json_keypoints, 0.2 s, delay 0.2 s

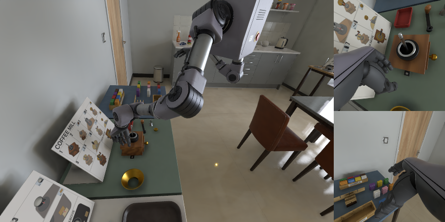R 441 -204 409, 29 49 -82, 96 -12 27, 96, tips 15 -12 123, 26 105 124, 5 106 125, -16 106 122, -40 102 103. L 236 523 136, -36 0 -93, -93 0 36, 33, tips 15 -23 125, 23 -71 125, 5 -71 126, -11 -40 66, -27 -37 60. Base. Camera -267 833 759, 50 -65 -57, -76 -65 6
{"right": {"points": [406.0, -263.3, 507.4, 385.9, -196.9, 393.6, 496.7, -211.4, 424.7], "thumb": [15.0, -12.0, 123.1], "index": [25.9, 105.4, 124.4], "middle": [5.0, 106.2, 125.3], "ring": [-16.1, 106.2, 121.7], "little": [-39.7, 102.0, 103.2]}, "left": {"points": [279.5, 523.0, 247.7, 211.2, 523.1, 145.5, 260.6, 523.1, 126.2], "thumb": [15.2, -22.9, 124.8], "index": [22.6, -70.7, 125.5], "middle": [5.0, -71.2, 125.6], "ring": [-11.3, -40.4, 66.0], "little": [-26.9, -37.0, 59.9]}, "base": [0.0, 0.0, 0.000]}

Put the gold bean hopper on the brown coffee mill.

{"right": {"points": [406.4, -263.7, 507.7, 386.2, -197.4, 393.8, 497.1, -211.9, 424.9]}, "left": {"points": [252.4, 597.4, 184.3, 162.1, 597.8, 101.6, 201.2, 598.0, 73.1], "thumb": [15.2, -25.8, 124.5], "index": [22.5, -68.6, 125.5], "middle": [5.0, -68.6, 125.7], "ring": [-11.3, -39.4, 66.0], "little": [-26.9, -38.0, 58.9]}}
